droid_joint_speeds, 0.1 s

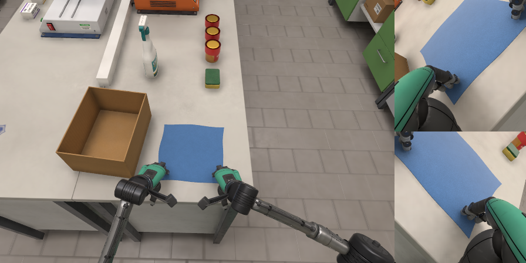R joints 42 18 -65 106 15 -84 55, 430 51 17, -4 0 -100, 97 24 -3, 96, tips 15 -12 123, 21 106 124, 4 106 125, -13 107 122, -28 104 102. L joints 0 33 -2 119 35 -76 2, 437 257 17, -4 1 -100, -96 28 4, 96, tips 15 12 123, 21 -106 124, 4 -106 125, -13 -107 122, -28 -104 102. Torso joints 325. Camera 142 138 832, 54 -1 -84, 2 -100 2

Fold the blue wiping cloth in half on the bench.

[0.09, -0.02, 0.09, 0.09, 0.11, -0.16, -0.05, 0.00, 0.000, 0.000, 0.000, 0.000, 0.000, 0.000, 0.000, 0.000, 0.000, 0.000, 0.000, 0.000, 0.000, 0.000, 0.000, 0.14, 0.05, 0.03, 0.05, 0.08, -0.17, 0.04, 0.00, 0.000, 0.000, 0.000, 0.000, 0.000, 0.000, 0.000, 0.000, 0.000, 0.000, 0.000, 0.000, 0.000, 0.000, 0.000, -0.001]
